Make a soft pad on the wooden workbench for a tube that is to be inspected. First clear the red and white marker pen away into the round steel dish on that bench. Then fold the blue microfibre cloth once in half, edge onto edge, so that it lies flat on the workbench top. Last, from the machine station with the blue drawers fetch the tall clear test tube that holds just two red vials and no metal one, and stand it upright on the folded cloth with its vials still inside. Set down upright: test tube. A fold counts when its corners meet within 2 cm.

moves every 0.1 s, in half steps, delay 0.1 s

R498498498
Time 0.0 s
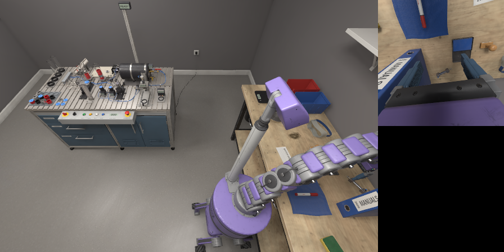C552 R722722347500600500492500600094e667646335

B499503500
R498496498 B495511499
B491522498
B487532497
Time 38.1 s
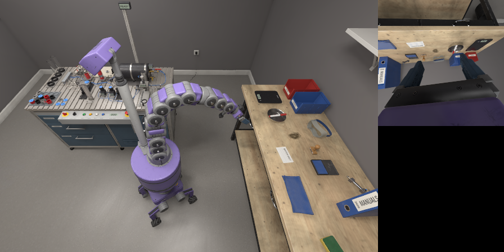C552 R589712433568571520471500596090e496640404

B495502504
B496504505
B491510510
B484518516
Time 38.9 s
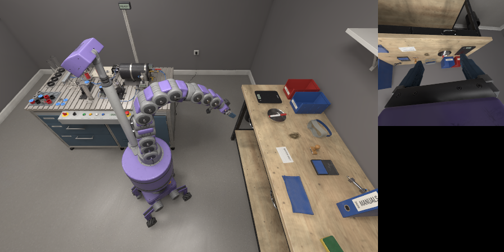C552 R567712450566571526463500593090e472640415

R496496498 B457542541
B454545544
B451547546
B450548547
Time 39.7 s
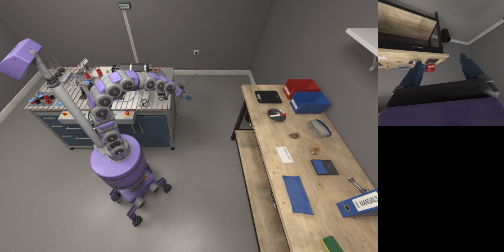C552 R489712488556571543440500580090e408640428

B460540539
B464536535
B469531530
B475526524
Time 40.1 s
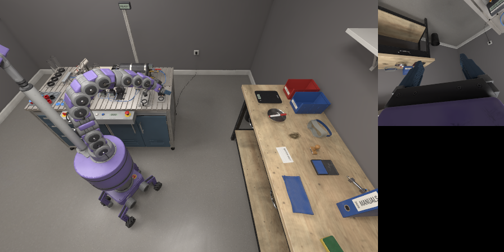C552 R454712497551571549431500572090e382640429

B481520518
B487513512
B494506506
B498504504
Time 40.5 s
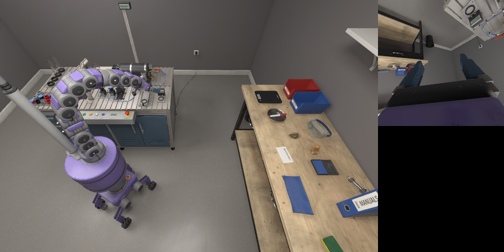C552 R438712500549571551428500569090e373640428

B498510507
B496519513
B493529519
B490538525
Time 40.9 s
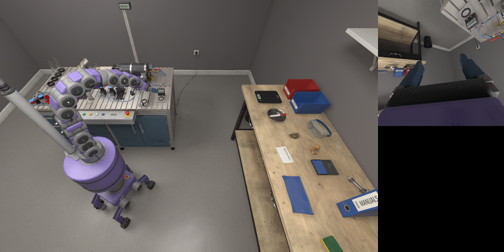C552 R429712505546571553425499566090e363640432

B488544530
B487550535
B485555540
B483560543
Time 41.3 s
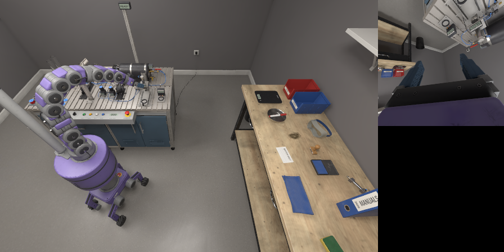C552 R393712520541571558418500558090e335640440

B482563545
B481565546
B481566547
B481567547
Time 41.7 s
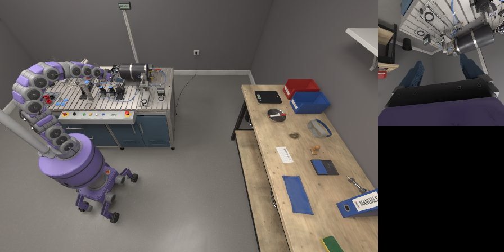C552 R351712531534571562412500548090e300640445

B481565546
B482562544
B484558541
B486553537
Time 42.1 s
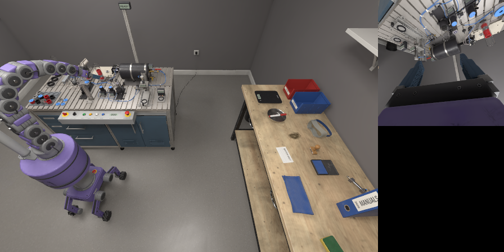C552 R303712537525571566406500535090e266640445

B487546532
B489539528
B492531522
B494523516
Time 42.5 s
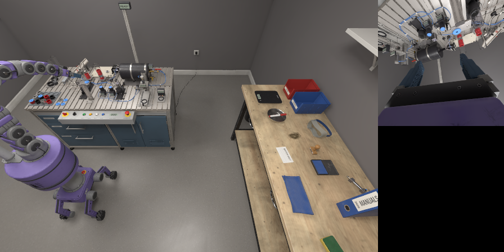C552 R267712538519571568403500526090e244640443

B496514510
hold
hold
hold
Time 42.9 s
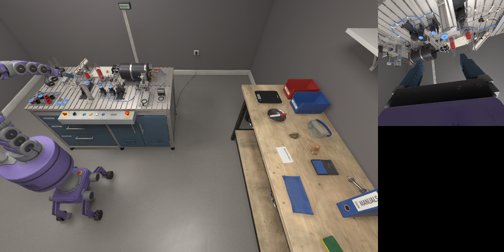C552 R261712537517571569403500524090e240640442

hold
hold
hold
hold
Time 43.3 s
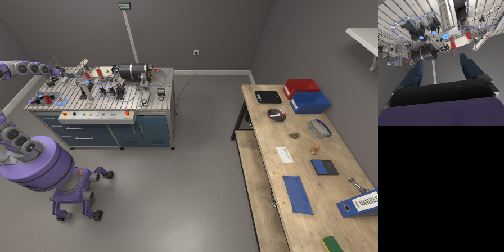C552 R262712537517571569403500524090e239640442

hold
hold
E498500
E489499
E471499
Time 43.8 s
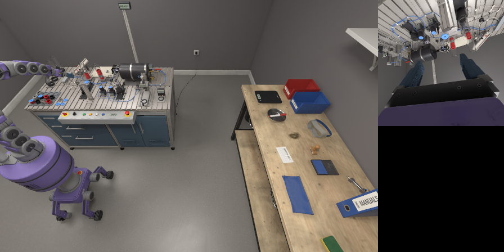C552 R262712537517571569403500524090e239640442

E447498
E422498
E398497
E376497
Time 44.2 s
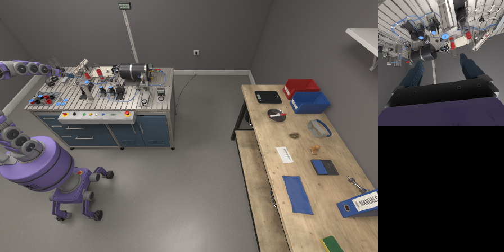C552 R262712537517571569403500524090e239640442

E358496
E342496
E331495
E322495
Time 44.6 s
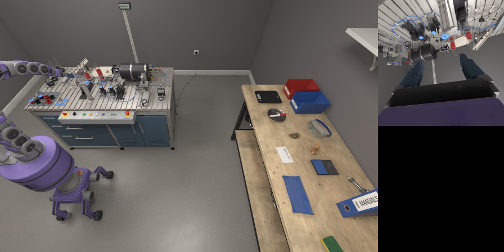C552 R262712537517571569403500524090e239640442

E319495
E320495
E326495
E335496
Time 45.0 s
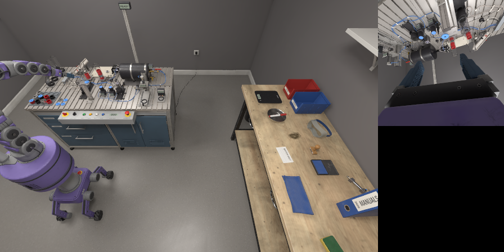C552 R262712537517571569403500524090e239640442

E348496
E365496
E385497
E408497
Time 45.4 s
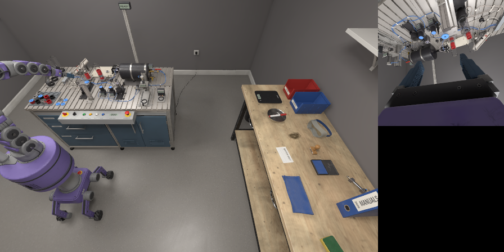C552 R262712537517571569403500524090e239640442

E433498
E460499
hold
hold
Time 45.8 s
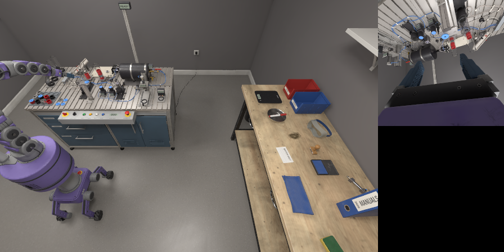C552 R262712537517571569403500524090e239640442

hold
hold
hold
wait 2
B506501505
